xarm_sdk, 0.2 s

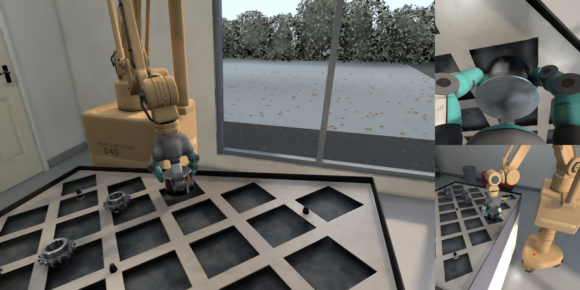R 428 394 998, 0 12 -99, -8 99 12, 68, tips 0 -45 119, 38 22 119, -39 22 119. Camera 986 720 1355, -86 -33 -39, -34 94 -3
arm.set_servo_cartesian([428.3, 394.3, 997.7, 173.3, 0.6, -175.2])
arm.set_gripper_position(438)
arm.move_thumb(0.0, -44.7, 119.0)
arm.move_index(38.5, 22.2, 119.3)
arm.move_middle(-38.6, 22.3, 119.4)

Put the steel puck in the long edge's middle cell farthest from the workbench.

arm.set_servo_cartesian([426.5, 395.2, 990.6, 173.2, 0.7, -175.2])
arm.set_gripper_position(346)
arm.move_thumb(0.0, -26.2, 112.0)
arm.move_index(15.8, 8.7, 107.3)
arm.move_middle(-15.7, 9.3, 108.4)
